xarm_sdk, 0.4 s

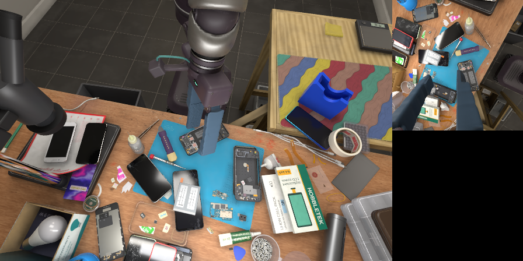R 706 94 153, 24 -6 -97, -83 -54 -17, 72. Camera 938 138 617, -42 -7 -90, -21 98 2
arm.set_servo_cartesian([706.3, 94.3, 153.1, -170.2, -10.3, -58.6])
arm.set_gripper_position(524)

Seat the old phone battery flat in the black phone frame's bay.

arm.set_servo_cartesian([776.4, 85.1, 131.5, -176.7, -19.7, -24.2])
